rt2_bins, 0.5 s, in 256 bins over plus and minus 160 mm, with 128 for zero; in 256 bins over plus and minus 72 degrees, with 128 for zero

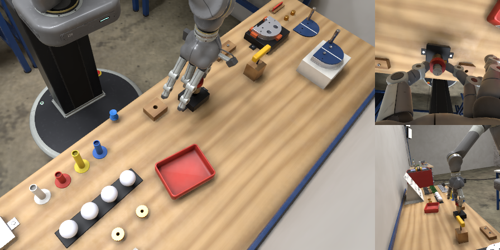R 529 177 108, 0 0 -100, 17 -98 0, 34, tips 0 -30 175, 30 113 166, 0 27 177, -30 113 166. Camera 904 -278 809, -33 40 -86, 66 75 9

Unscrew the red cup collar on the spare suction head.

0 128 128 129 128 128 229 223 128 128 128 128 118 133 128 128 128 128 118 133
